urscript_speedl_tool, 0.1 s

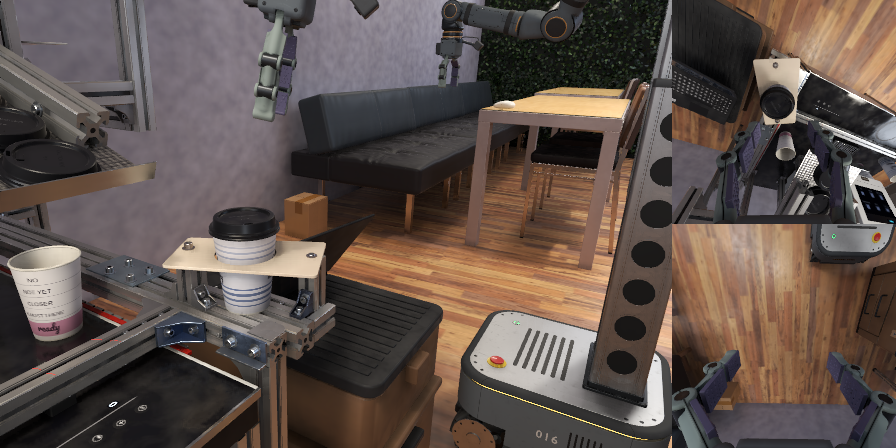R 371 67 1639, 0 100 0, -52 0 -85, 106. L -75 47 587, -18 98 1, -9 0 -100, 63. Camera 957, 1 32 95, 100 -2 0

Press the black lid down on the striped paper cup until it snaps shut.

speedl(in_tool([0.000, 0.000, 0.000, 0.00, 0.00, 0.00]), a=5) # right
rq_move(0) # right
speedl(in_tool([-0.036, -0.035, 0.036, -0.10, -0.26, -0.62]), a=5) # left
rq_move(117) # left
